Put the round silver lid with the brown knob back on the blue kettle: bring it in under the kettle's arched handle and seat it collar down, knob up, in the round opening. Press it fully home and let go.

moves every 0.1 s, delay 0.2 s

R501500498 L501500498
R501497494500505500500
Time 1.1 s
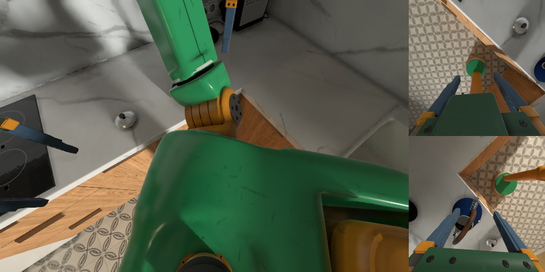C566 R518559352501600500481500402080e486504313 L437561262500600501519499598080e445518213

R501494487500512500500
R501489479501521500500
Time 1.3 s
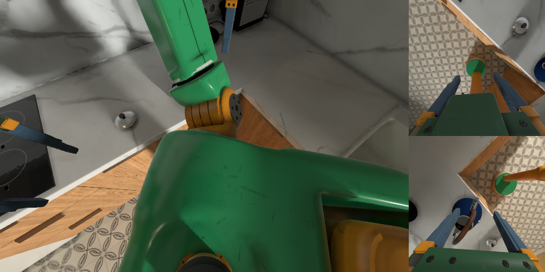C566 R518559352501600500478500402080e485504312 L437561262500600501519499598080e445518213

R500486471501529499500 L501500498
R498484468503535499500
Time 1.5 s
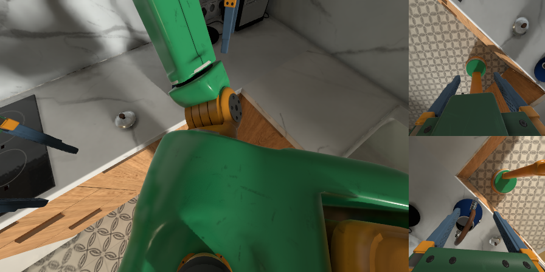C566 R518557348501600501465501406080e483503310 L437561262500600501519499598080e445518213

R497483468505538498500
R496483472508539497500
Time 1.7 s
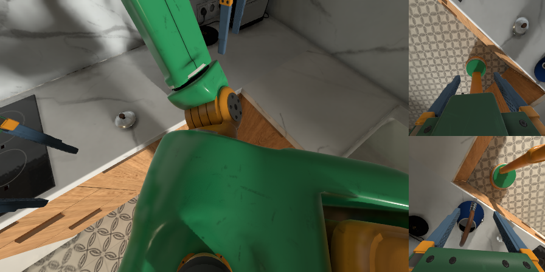C566 R518553342502600503443504418080e479504307 L437561262500600501519499598080e445518213

R495485475511538496500
R493486479515536495500e471519481
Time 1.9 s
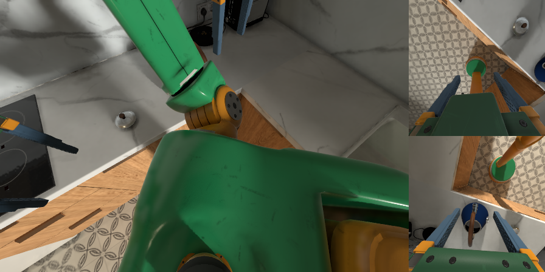C566 R517550336506599509423510438080e473506304 L437561262500600501519499598080e445518213

R492486483518534493500e469526480
R489486488522531492500
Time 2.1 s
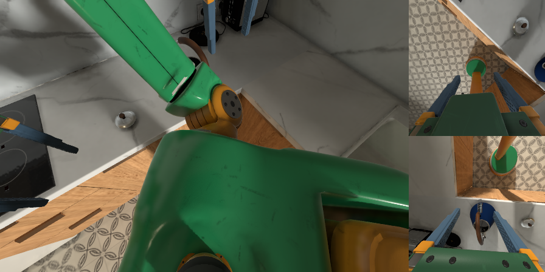C566 R515547332513598518410519462080e467510299 L437561262500600500519499598080e445518213

R487487492526528490500
R484489497528522489500
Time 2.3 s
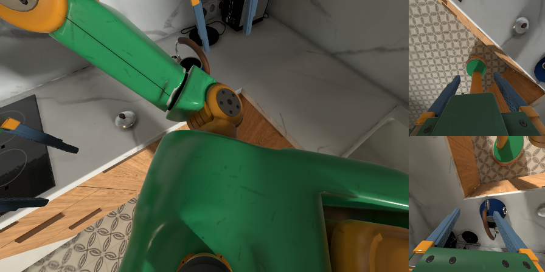C566 R513544329525592529405529487080e460517295 L437561262500600501519499598080e445518213

R481490502528515488500
R478492506526508486500
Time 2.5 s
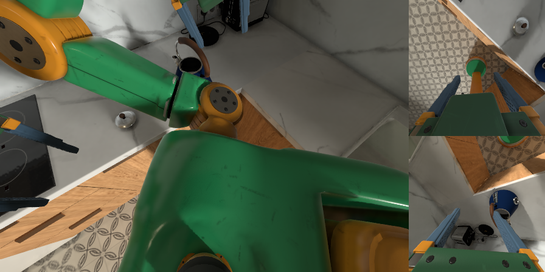C566 R510541329539582543408538510080e454529291 L437561262500600501519499598080e445518214

R475495509524502484500
R472499512520496482500
